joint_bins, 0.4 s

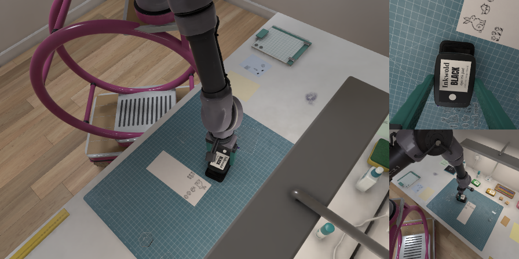R joints 77 56 6 103 -20 24 -125, 392 -625 56, 0 0 -100, -85 52 0, 65. Camera 350 -1023 857, -4 54 -84, 100 -5 -8

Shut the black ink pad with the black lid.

131 133 128 122 127 129 126 176
